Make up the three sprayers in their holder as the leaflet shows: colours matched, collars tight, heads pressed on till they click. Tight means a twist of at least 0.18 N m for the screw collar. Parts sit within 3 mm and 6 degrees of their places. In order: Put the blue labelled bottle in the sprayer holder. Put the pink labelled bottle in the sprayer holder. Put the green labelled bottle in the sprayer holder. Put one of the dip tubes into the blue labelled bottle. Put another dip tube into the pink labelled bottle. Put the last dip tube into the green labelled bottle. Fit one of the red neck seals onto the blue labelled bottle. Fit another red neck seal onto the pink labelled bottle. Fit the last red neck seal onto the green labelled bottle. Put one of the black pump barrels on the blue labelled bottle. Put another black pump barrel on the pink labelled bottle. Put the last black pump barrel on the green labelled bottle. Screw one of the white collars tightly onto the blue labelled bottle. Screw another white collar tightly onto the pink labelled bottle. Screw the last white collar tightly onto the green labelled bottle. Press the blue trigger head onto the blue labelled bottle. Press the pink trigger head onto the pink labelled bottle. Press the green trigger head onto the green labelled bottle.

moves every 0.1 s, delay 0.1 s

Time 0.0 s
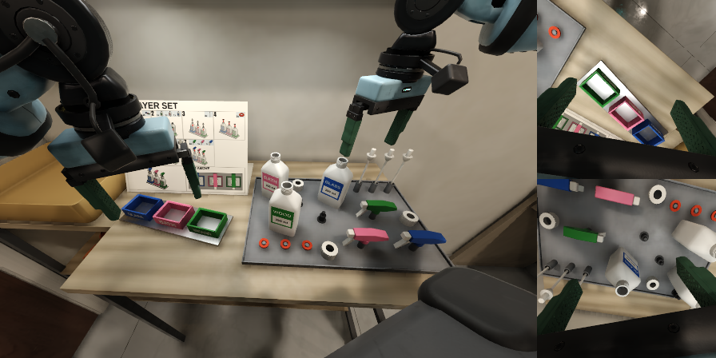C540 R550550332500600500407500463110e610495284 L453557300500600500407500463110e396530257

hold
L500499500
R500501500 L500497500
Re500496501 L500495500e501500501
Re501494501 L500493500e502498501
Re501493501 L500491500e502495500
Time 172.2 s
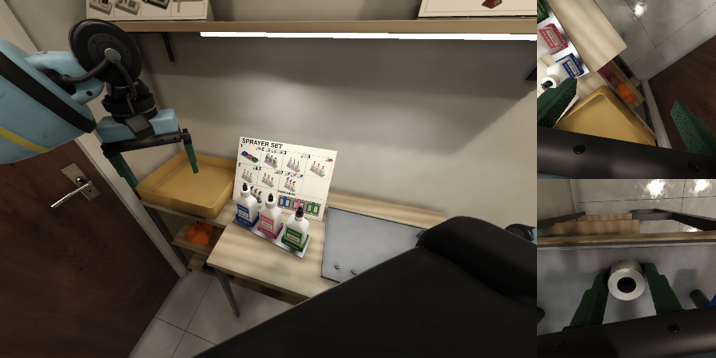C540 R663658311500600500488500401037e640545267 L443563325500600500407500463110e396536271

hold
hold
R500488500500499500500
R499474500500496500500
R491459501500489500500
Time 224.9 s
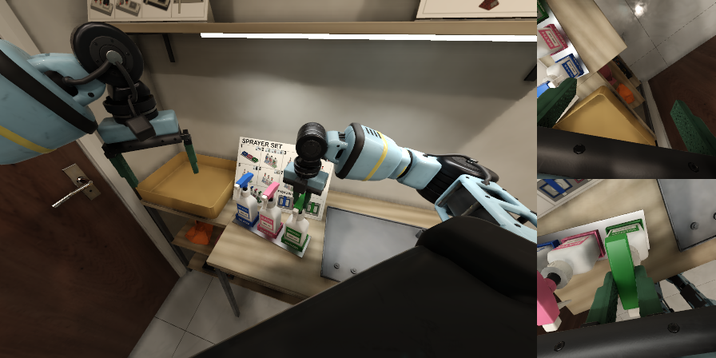C540 R523607345500600501586500450021e596565323 L443564326500600500407500463110e395537272

R500501500
hold
R500501499
hold
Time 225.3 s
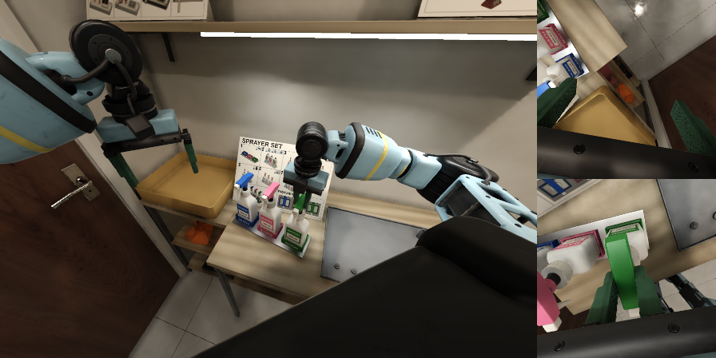C540 R523607344500600500586500450021e596565323 L443563325500600500407500463110e395536272

hold
R501501500500500500515
hold
hold
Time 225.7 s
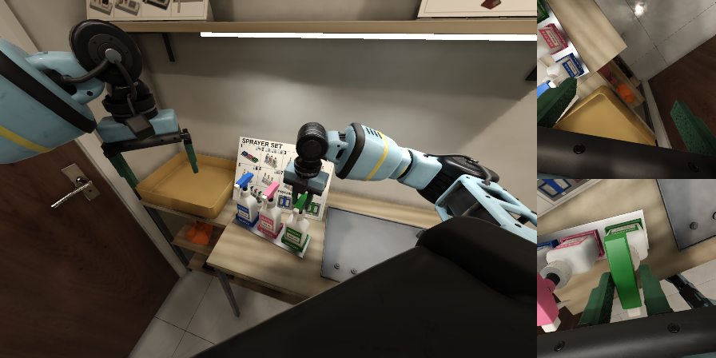C540 R524607344500600500586500450036e596565322 L443563325500600500407500463110e396536271

hold
R499498500
R500490501
R501480499500500500540
R504470490500500500540
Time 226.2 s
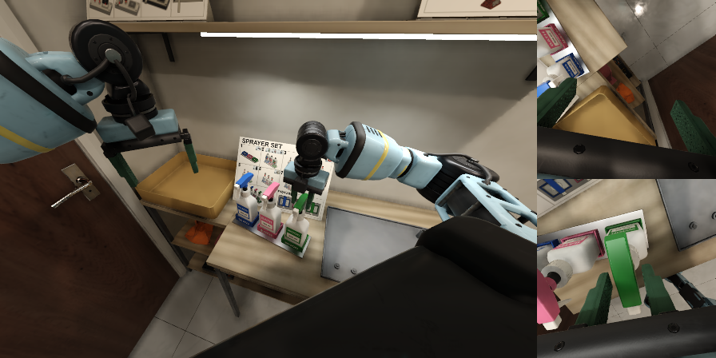C540 R523605345500600500587500450036e596564323 L443563325500600500407500463110e395536271

R507465478500500500540e509478498
R512469463500500500540e517474494
R515477453499500500537e519482490
R514486461e515492491
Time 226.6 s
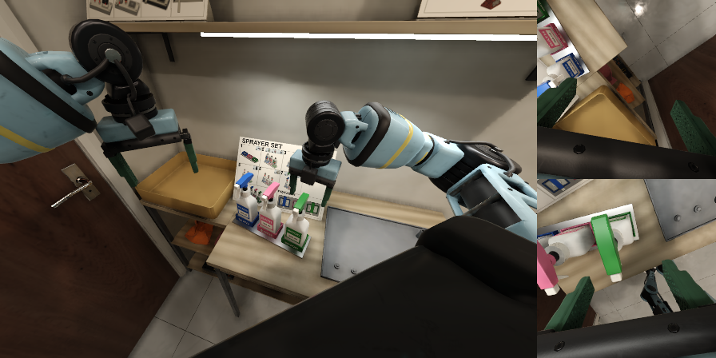C540 R528590332500600501586500450095e602554320 L443563325500600500407500463110e396537271

R510490475
R505497488
R501498496
hold
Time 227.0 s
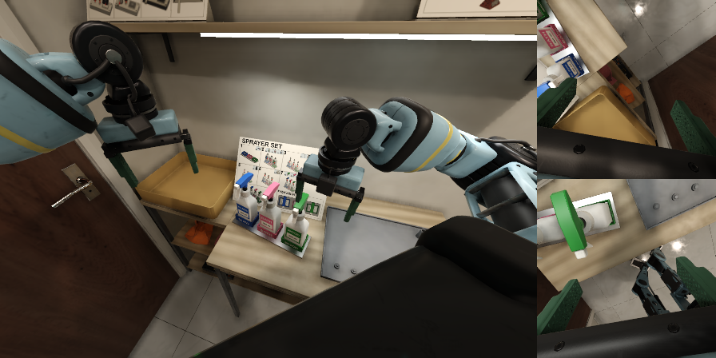C540 R531587323500600500586500450110e605553319 L443563325500600500407500463110e395537272

hold
hold
hold
hold
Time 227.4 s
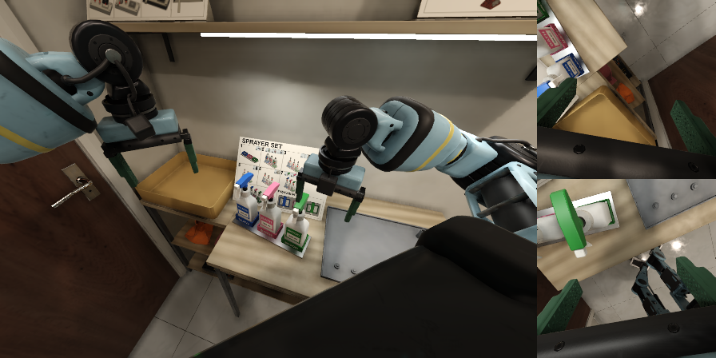C540 R531587323500600500586500450110e605553319 L443563325500600500407500463110e395536272

hold
hold
hold
hold
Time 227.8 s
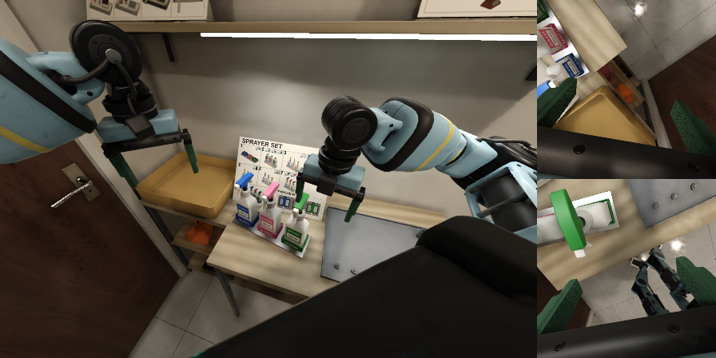C540 R531587323500600500587500450110e605553319 L443563325500600500407500463110e395536272

done
